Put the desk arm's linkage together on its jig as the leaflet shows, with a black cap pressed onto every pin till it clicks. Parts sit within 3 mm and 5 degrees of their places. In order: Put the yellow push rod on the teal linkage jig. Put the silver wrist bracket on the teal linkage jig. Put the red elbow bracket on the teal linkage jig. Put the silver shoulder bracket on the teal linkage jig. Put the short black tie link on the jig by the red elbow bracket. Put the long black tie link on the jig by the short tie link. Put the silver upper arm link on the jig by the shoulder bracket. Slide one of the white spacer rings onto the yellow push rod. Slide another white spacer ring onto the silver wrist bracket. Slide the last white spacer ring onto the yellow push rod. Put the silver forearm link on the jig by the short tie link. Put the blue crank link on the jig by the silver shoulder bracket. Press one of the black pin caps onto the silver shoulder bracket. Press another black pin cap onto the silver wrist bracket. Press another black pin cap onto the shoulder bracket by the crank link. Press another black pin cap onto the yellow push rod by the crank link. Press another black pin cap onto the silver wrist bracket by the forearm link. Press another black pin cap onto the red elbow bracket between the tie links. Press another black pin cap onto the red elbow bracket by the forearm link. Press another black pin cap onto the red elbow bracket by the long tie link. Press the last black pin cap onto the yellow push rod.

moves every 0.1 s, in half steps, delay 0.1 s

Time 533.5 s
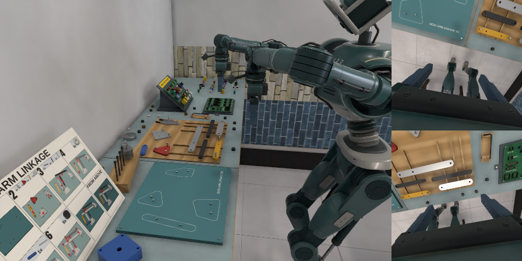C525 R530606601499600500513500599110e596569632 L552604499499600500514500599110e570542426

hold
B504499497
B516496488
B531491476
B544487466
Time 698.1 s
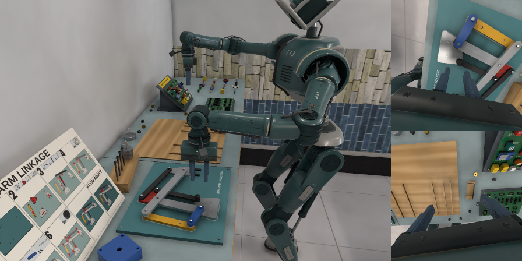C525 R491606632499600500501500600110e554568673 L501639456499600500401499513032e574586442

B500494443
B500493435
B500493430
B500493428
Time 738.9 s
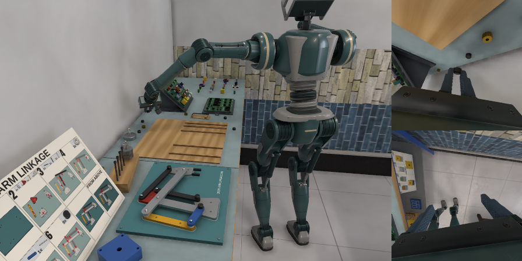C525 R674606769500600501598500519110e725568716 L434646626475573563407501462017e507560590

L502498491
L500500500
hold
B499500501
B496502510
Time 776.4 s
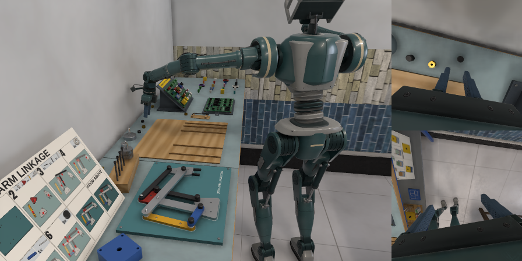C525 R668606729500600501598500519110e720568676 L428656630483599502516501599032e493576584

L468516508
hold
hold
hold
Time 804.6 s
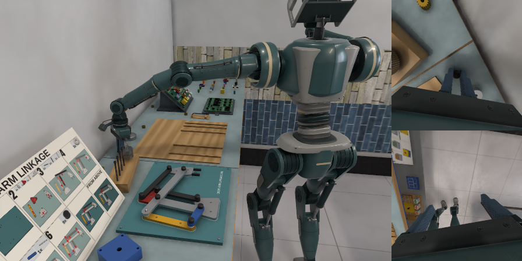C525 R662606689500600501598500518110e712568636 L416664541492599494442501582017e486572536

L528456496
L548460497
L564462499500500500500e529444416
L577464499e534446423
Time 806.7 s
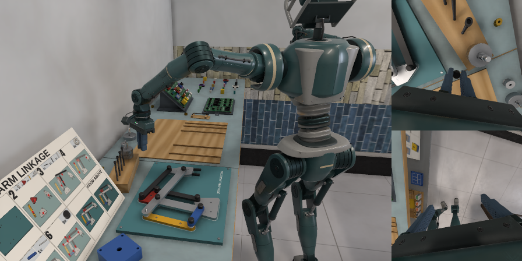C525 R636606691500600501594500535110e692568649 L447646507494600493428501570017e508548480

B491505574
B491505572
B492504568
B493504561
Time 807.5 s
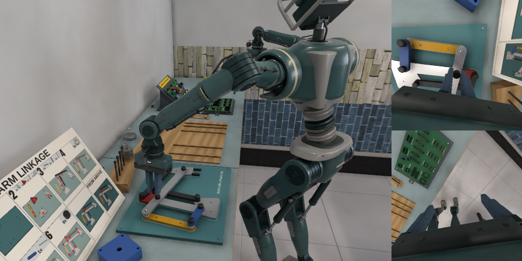C525 R582606680500600501576499565110e652568660 L470646441497600492408501540017e534548440

hold
hold
hold
hold
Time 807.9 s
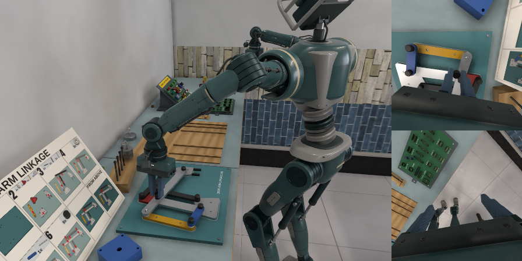C525 R581606680500600501575500566110e652568660 L471646441497600491408501540017e534548440

L485506486
L470514474
L462520471
L465518470
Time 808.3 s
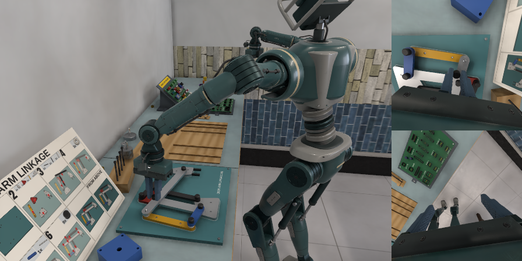C525 R581606680500600501575500566110e652568660 L466648437497600491408501539017e530552441

L477508480
hold
hold
hold
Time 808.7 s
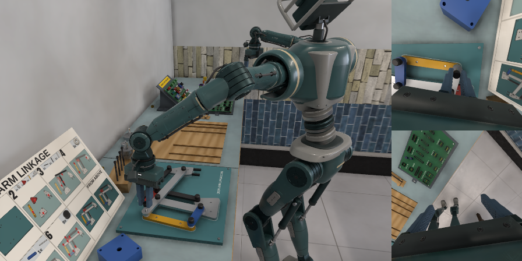C525 R581606680500600501575500566110e652568660 L463650434497600491408501540017e528554442

L500506500
L498512499
L497514500
L497514500502500501500
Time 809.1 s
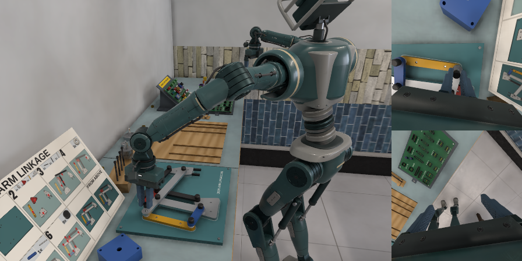C525 R581606680500600501575500566110e652568660 L462651433497600491408501540017e527555442

L499514502
L500514500
L500512500
L500510500
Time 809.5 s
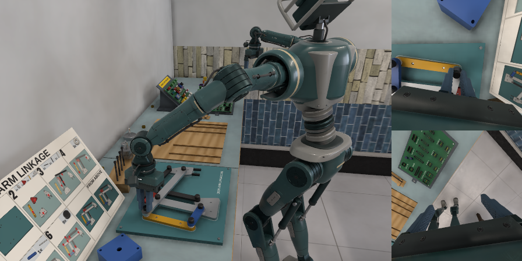C525 R581606680500600501575500566110e652568660 L462654434497600492408500540017e526556443

L500506500
hold
hold
L500512500
L500518500
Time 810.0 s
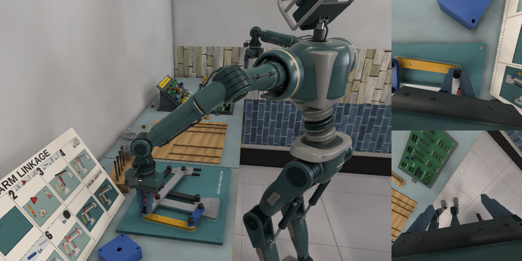C525 R581606680500600501575500566110e652568660 L462655434496600492408500540017e526557443

hold
hold
L500506500
L500498500
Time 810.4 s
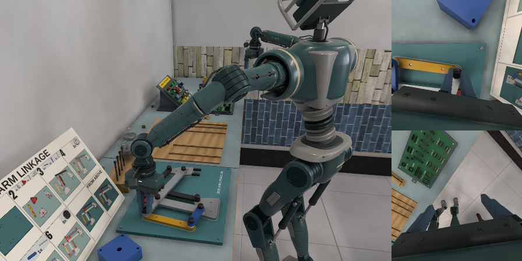C525 R581606680500600501575500566110e652568660 L462655434496600492408500540018e525557443

L502494501
hold
hold
hold
hold
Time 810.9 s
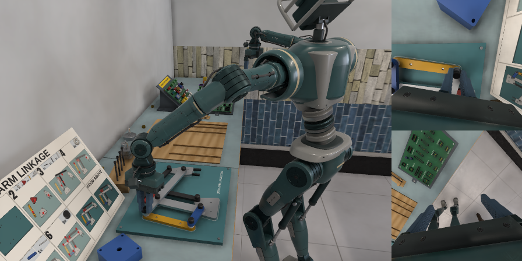C525 R581606679500600501575500566110e652568660 L462655434496600492408500540017e526556443

L500498500
L500500500500500500514
L500500500500500500509
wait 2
L503496500
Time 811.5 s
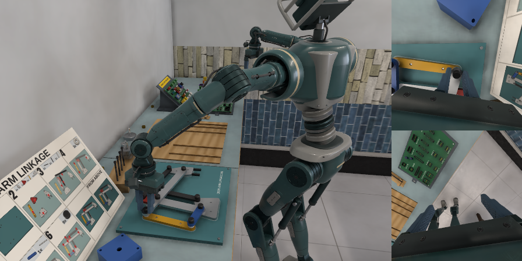C525 R581606680500600501575500566110e652568660 L462655434496600492408500540026e526557443

L508474499
L517452498501500498514
L539440495504500498500e553466478
L563440493505500496500
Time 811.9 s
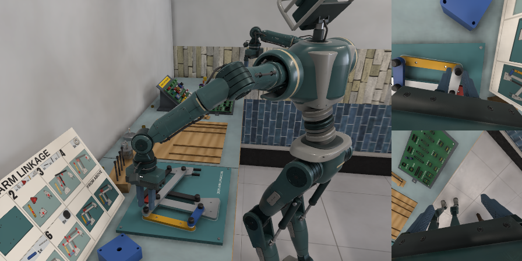C525 R581606680500600501575500566110e652568660 L465648433497600492408500540035e532551440

L581440490508500496500
L586440490508500496500
L575450492508500496500
L558464494506500495500
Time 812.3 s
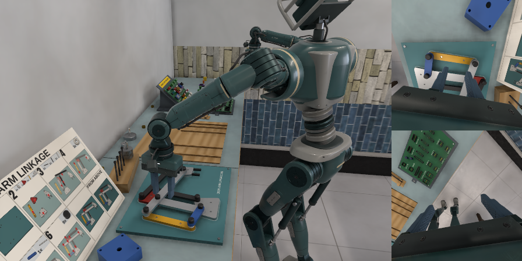C525 R581606680500600501575500566110e652568660 L482635431499600497408500539040e549542436

L530482498
L510494500
hold
hold
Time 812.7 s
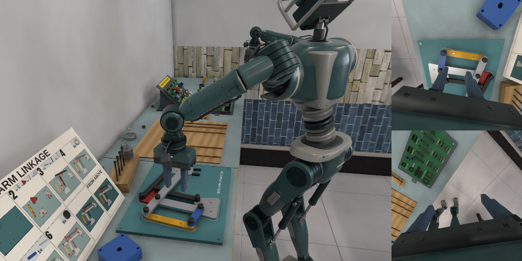C525 R581606680500600501575500566110e652568660 L487632431501600499408501539040e553540436

hold
hold
hold
hold
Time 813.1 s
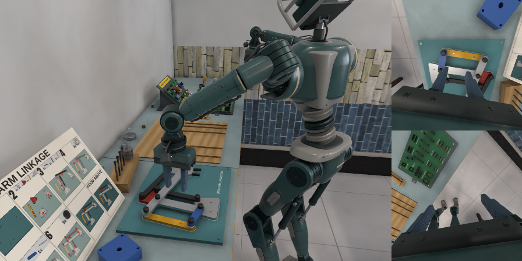C525 R581606680500600501575500566110e652568660 L487632430501600499408501539040e553540436

hold
hold
hold
hold
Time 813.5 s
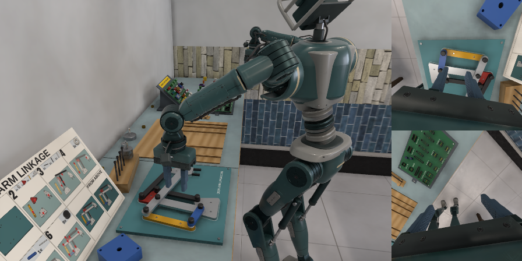C525 R581606680500600501575500566110e652568660 L487632430501600499408501539040e553540436

done
